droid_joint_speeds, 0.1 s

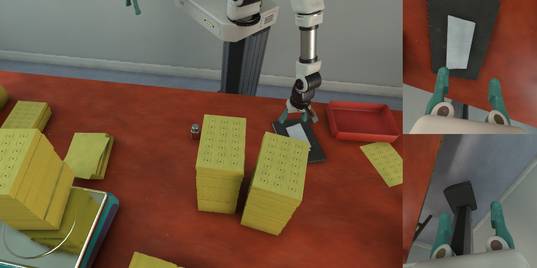R joints -7 6 -16 136 3 38 -11, 338 -220 1037, 0 0 -100, 0 -100 0, 72. L joints 81 50 0 107 0 23 -23, 119 559 869, 0 0 -100, 85 -53 0, 72. Torso joints 741. Camera 796 901 1693, -35 -48 -80, -80 60 -1

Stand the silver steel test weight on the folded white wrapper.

[0.00, 0.00, 0.00, 0.00, 0.00, 0.00, 0.01, 0.00, -0.54, -0.27, 0.02, 0.55, -0.05, -0.29, 0.19, 0.00, 0.000]
